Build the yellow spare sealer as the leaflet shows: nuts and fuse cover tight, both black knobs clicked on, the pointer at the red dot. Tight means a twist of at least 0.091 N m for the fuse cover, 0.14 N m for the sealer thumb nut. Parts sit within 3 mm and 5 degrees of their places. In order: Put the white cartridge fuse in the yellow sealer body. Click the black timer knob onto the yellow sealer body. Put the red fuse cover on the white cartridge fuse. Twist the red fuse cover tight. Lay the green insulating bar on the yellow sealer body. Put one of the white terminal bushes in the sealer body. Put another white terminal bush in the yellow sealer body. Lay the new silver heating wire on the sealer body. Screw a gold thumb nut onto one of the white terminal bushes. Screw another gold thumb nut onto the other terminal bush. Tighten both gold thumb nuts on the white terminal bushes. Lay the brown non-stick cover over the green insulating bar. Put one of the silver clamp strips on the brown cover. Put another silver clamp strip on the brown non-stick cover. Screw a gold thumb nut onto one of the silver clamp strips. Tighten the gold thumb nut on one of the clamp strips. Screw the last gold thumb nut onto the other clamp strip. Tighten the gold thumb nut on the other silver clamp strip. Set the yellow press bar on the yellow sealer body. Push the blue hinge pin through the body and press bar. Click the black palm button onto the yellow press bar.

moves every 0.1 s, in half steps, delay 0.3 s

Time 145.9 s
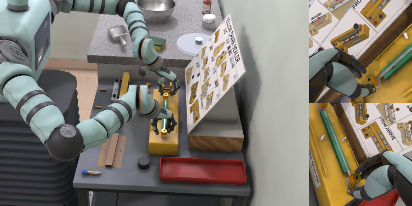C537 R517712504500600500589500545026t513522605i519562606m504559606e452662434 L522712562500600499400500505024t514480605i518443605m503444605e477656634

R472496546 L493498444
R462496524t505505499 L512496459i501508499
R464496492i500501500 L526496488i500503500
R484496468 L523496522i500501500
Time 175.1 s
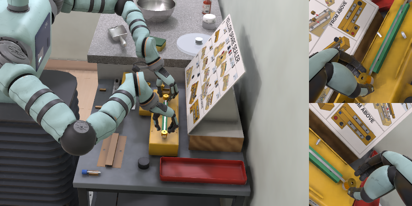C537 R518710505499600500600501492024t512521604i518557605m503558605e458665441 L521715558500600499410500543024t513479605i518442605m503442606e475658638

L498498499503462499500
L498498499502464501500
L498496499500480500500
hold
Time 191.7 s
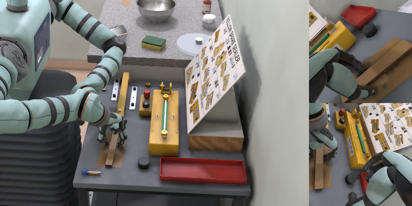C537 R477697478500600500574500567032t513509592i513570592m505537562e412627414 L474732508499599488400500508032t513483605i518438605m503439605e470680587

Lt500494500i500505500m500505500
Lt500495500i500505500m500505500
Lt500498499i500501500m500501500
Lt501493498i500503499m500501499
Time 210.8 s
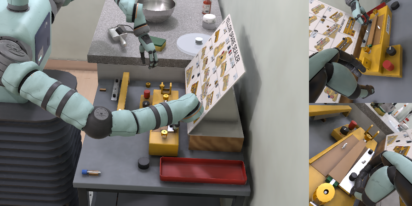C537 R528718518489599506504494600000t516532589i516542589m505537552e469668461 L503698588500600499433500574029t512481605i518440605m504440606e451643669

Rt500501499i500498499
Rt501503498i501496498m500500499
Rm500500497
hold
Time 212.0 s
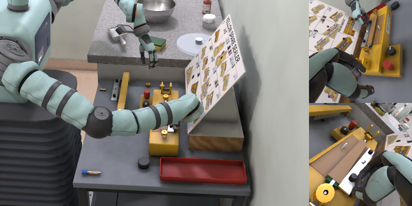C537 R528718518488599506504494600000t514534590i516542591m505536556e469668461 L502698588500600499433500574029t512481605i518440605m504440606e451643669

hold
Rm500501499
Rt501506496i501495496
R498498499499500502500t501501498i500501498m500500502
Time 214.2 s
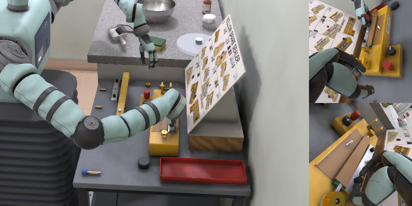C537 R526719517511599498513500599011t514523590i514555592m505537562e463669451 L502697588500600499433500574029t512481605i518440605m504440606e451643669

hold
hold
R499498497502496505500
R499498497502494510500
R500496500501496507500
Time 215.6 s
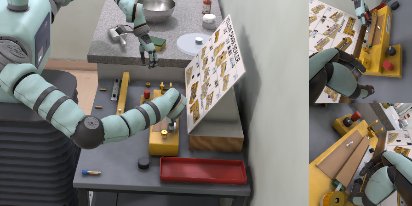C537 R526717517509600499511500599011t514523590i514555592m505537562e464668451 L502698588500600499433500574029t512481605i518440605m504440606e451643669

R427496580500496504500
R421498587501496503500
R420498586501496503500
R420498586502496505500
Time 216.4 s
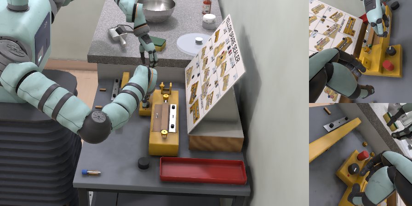C537 R500715547505600499507500600011t514523590i514555592m505537562e467669458 L502698588500600499433500574029t512481605i518440605m504440606e451643669

R421498587503496504500
R431516576
R443534559501498503500
R464546534
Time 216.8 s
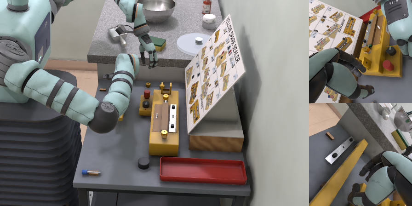C537 R482715567503600499505501600011t514523590i514555592m505537562e471671472 L503698588500600499433500574029t512481605i518440605m504440606e451643669

R485552513
R495542502
R496528498
R498514499
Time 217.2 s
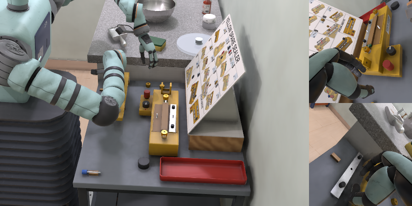C537 R470722581500600500503500600011t514523590i514555592m505537562e470678484 L502698588500600499433500574029t512481605i518440605m504440606e451643669

hold
hold
hold
hold
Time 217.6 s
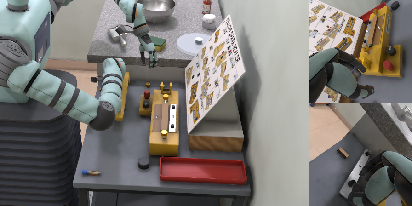C537 R470729581500600500503500600011t514523590i514555592m505537562e467682485 L503698588500600499433500574029t512481605i518440605m504440606e451643669

hold
R499496497
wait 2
R499504497
R500512496500498500500
R499516497
R499518497
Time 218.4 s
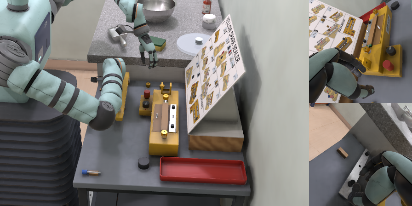C537 R470729581500600500503500600011t514523590i514555592m505537562e467682485 L503698588500600499433500574029t512481605i518440605m504440606e451643669

R499514497
R499508497
R498502499
hold
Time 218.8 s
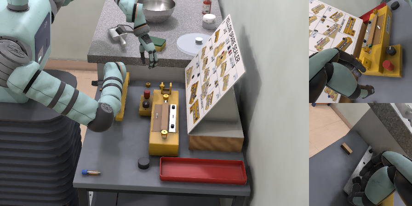C537 R470734581500600500502500600011t514523590i514555592m505537562e466684485 L503698588500600499433500574029t512481605i518440605m504440606e451643669

hold
Rt500503500i500497500 L502504501500492500500
Rt500505500i501495500 L506512505500484500500
Ri501495500 L513522510500474500500
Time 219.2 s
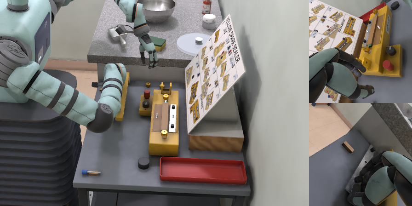C537 R470735581500600500502500600011t514523590i514555592m505537562e466684485 L503698588500600499433500574029t512481605i518440605m504440606e451643669

Ri501495500 L519532516500464500500
Ri500495500 L525540518501454498500
Rt500499500i500499500 L527546522503446499500
Rt500499499i500498498 L531550523503444499500
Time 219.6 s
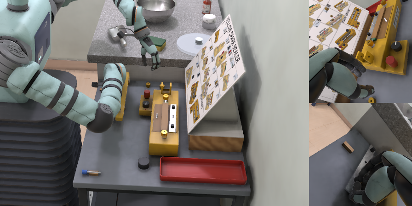C537 R470735581500600500502500600004t514527590i515551592m505537562e466684485 L505702590499600499422500563029t512481605i518440605m504440606e451645668

Rt501503498i501496497m500500497 L532550522501444498500
Rt501506497i501494496 L530546521501448498500
L528542520501452498500
R498486499t501506498i501494498m500500497 L521538517503458499500
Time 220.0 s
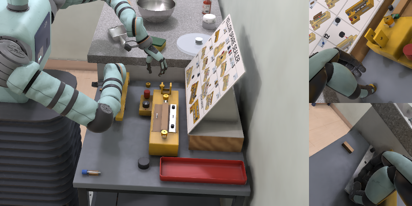C537 R470735581500600500502500600004t514526590i515549591m505537562e466684485 L512713595499600500404499528029t512481605i518440605m504440606e453653666

R498472499 L515530511503466499500
R499456497m500500497 L508524506501480498500
R500444496t500507497i501493497m500500497 L503518504501492498500
R508434484 L500508500
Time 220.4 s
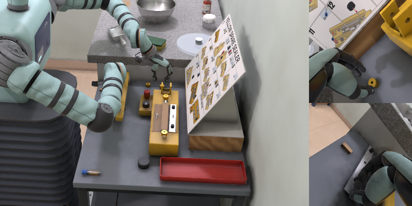C537 R471733581500600500502500600002t515528590i515547591m506537558e466684485 L518722599499600500400499494029t512481605i518440605m504440606e456662661

R519428469
R536448442502500501500m500500498
R552472418504500502500
R556486409504502502500
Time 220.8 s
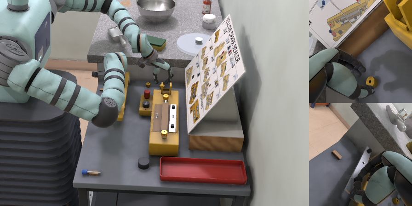C537 R472721579501600500502500600002t514528590i515547592m506537555e470678483 L519726600500600500401500488029t512481605i518440605m504440606e456666659

R557490407504502500500
R559490408e477492427
R559492408503500499500
R558494410503502499500
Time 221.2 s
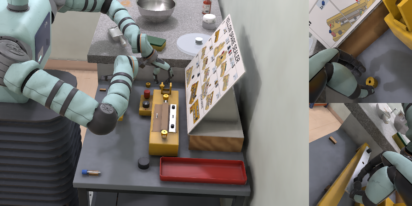C537 R483715562500600503503497600002t514528590i515547592m506537553e470671468 L519726600500600500401500488029t512481605i518440605m504440606e456666659

R558494410502502501500
R558494415502502501500
R555494422503502499500
R545494433
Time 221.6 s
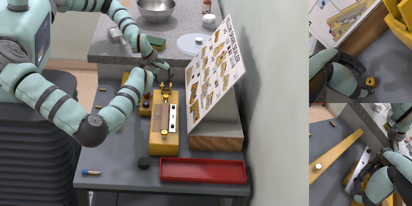C537 R497714542501600505504495600002t514528590i515547592m506537553e465669453 L519726600500600500401500488029t512481605i518440605m504440606e456666659

R536494442502500501500
R529494452
R522496462501502498500
R514502476
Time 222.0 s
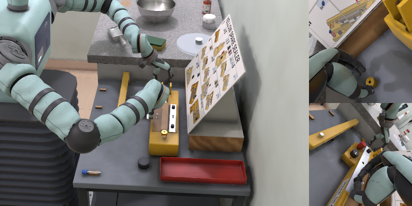C537 R508713526500600507505493600002t514528590i515547592m506537553e461667446 L519726600500600500401500488029t512481605i518440605m504440606e456666659

R506506487
hold
hold
hold
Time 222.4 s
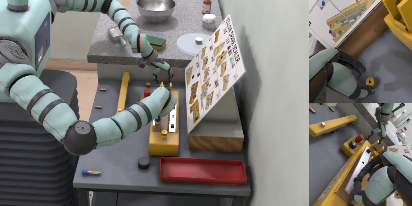C537 R513713518501600508505492600002t514528590i515547592m506537553e459667444 L519726600500600500401500488029t512481605i518440605m504440606e456666659

R498498499
L498498499
R497496501502502501500 L498502499500498500500
R498496504502504501500 L497506501
R498498504500506500500 L497508501
R497500501 L498508499
R497502501 L498508499
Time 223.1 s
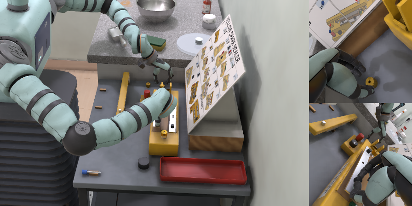C537 R513714518501600508506491599002t514528590i515547592m506537553e459667444 L519727600500600500401500487029t512481605i518440605m504440606e456666659

R498502499 L497508501
R498502499 L499508502
R498504499 L500508500
R497506501 L498504499
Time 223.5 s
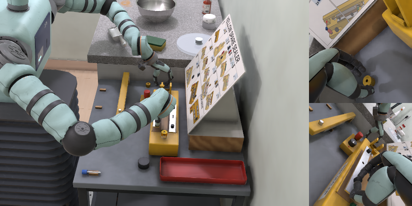C537 R513714519501600508509492599002t514528590i515547592m506537553e459668444 L519729600500600500401500487029t512481605i518440605m504440606e456667659

R497506501
R498506499
R498506499
R497506501
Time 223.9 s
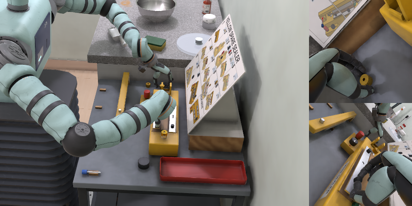C537 R513716519501600508508492599002t514528590i515547592m506537553e459669444 L519731600500600500401500487029t512481605i518440605m504440606e456669658

R497506501
R498504499
hold
hold
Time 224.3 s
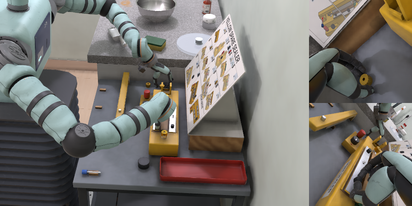C537 R513718519501600508508492599002t514528590i515547592m506537553e458670444 L519731600500600500401500487029t512481605i518440605m504440606e456669658

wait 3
R497496501
hold
hold
R497498501
hold
hold
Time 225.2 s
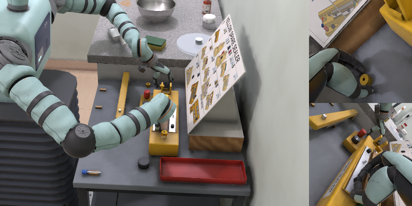C537 R513719519501600508508492599002t514528590i515547592m506537553e458670445 L519731600500600500401500487029t512481605i518440605m504440606e456669658

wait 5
Rt502507498i502493496m500501499
hold
hold
Lt501498500m500501500
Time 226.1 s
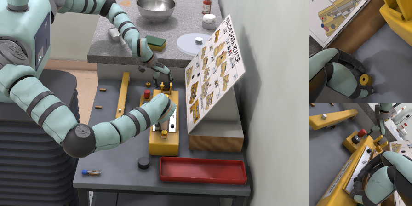C537 R513719519501600508508492599002t514528590i515547592m506537553e458670445 L519731600500600500401500487029t512481605i518440605m504440606e456669658

Rt500503499i500496498 Lt501494500i500505500m500506500
Rt499500500i499500500
Rt500499500i500501500 Lt500494500i500505500m500506500
Rt500498500i500502500 Lt500495500i500505500m500506500
Rt500498500i500502500 Lt500495500i500505500m500506500
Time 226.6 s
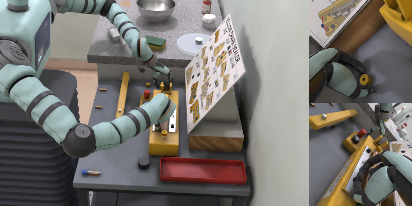C537 R513719519501600508508492599002t515528591i517547592m506538552e458670445 L519731600500600500401500487026t513480605i518441605m504442606e456669658

Rt500496500i500503500 Lt500500499i500505500m500501499
Rt499492500i498509500m500499504 Lt500495498i500502499m500502498
Rt499495500i498508499m500500505 Lt500490497i500503498m500503498
Rt499498500m500500505 Lt501487497i500504498
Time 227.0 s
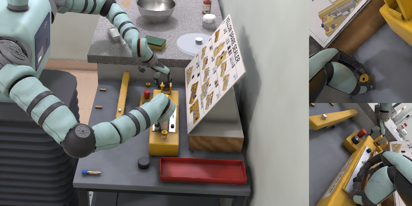C537 R513719519501600508508492599006t515526591i517549592m506538552e458670445 L519731600500600500401500487015t513475605i518447606m504448606e456669658

Rm500500505 Lt501490498i500503499
Rm500499504 Lt501492498i499504499
Rm500499504
R496488498 L497486501t500492498
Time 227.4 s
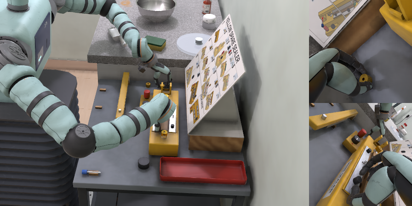C537 R513719519501600508508492599015t514520591i515557592m506538557e458670445 L519731600500600500401500487014t513474604i518448605m504447605e456669658

R495476496 L497470501
R491470487500508500500 L495448496
R484470477499522502500 L491428487e514462504
R476466462497534501500 L478432467500516500500
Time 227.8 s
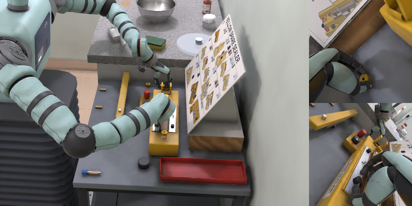C537 R513718519501600508508492599014t514520591i515558592m506536562e458670444 L519730600500600500401500487014t513474605i517447605m504447606e456668659

R468462450495540502500 L459454441500538500500t500490497i500505498m500505498
R467458444495544502500 L444470421500552500500t500489497i500506498
R465456444496546503500 L438480411499556502500
R466460446496544503500 L443486405499556502500
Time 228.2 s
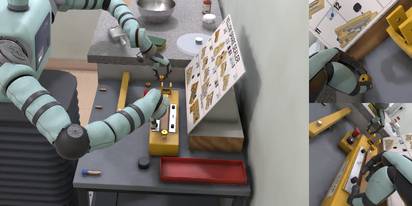C537 R510712514502600507523493597014t514520591i515558592m506536562e454665437 L517718597500600500400500492014t513474605i517447605m504447606e457661660

R469464452496540503500 L455488404499556502500
R477470460496534503500 L472488405500558500500
R481474469496528503500 L487488405500558500500
R486480478496520503500 L503488404499556502500
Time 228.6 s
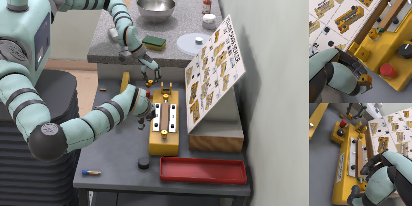C537 R502703501502600503555496584014t514520591i515558592m506536562e443653424 L505713578500600500405500532013t513473605i518448605m503447606e460662657

R490486484499514502500 L518486405497556501500
R493490492500508500500 L530486408498554499500
L535488412498552499500
L534490423498544499500
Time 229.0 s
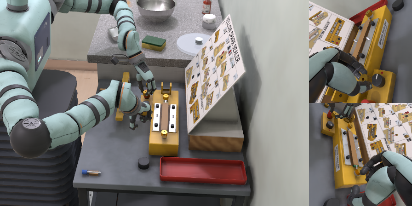C537 R498698494501600500572499570014t514520591i515558592m506536562e436646420 L501711558500600501427499568013t513473605i518448605m503447606e469662646

L530490437498536499500
L520494457498526499500
L511502476498514499500
L504504491498506499500
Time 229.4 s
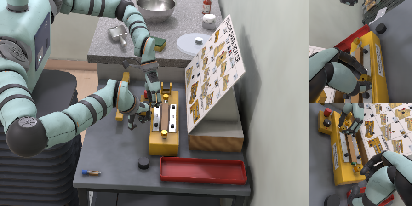C537 R498697492501600500574499567014t514520591i515558592m506536562e435645419 L509710539500600501458499591013t513473605i518448605m503447606e477660630

hold
Lt501492498i500504500
hold
Li500504499
